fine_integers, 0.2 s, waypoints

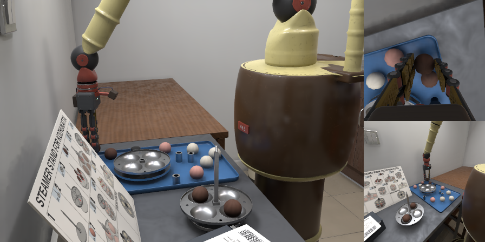R 649 -204 64, 0 0 -100, -41 -91 0, 38. Camera 799 912 490, -37 -88 -31, -92 39 -2
64932,-20392,6374,30692,-6646,78,3849

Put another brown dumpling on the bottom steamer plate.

62954,-17381,9374,30659,-6956,42,3385
